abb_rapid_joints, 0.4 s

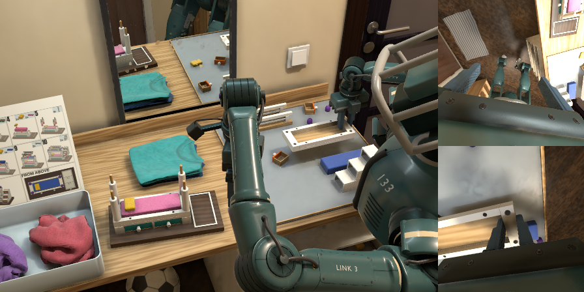R joints 104 127 -113 114 -103 83 51, 176 -559 103, 0 -1 -100, -87 -50 1, 21. L joints 111 26 -72 93 -68 115 -106, 405 95 435, 0 0 -100, 0 -100 0, 110. Torso joints 406. Base. Camera 272 872 1205, 17 -74 -65, -98 -21 -1
T_ROB_R: MoveAbsJ [103.7,126.5,-113.0,114.5,-102.8,82.8,50.6], vmax, fine, tool0;
T_ROB_R: g_MoveTo 21.5;
T_ROB_L: MoveAbsJ [111.1,26.3,-72.3,92.6,-67.8,114.9,-105.6], vmax, fine, tool0;
T_ROB_L: g_MoveTo 110.0;
Set_torso [405.8];
Set_base [0.0,0.0,0.0];

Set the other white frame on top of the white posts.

T_ROB_R: MoveAbsJ [107.5,113.8,-113.2,121.1,-99.6,87.2,70.5], vmax, fine, tool0;
T_ROB_R: g_MoveTo 9.8;
T_ROB_L: MoveAbsJ [111.1,26.3,-72.3,92.7,-67.8,114.8,-105.6], vmax, fine, tool0;
Set_base [0.2,0.1,0.0];
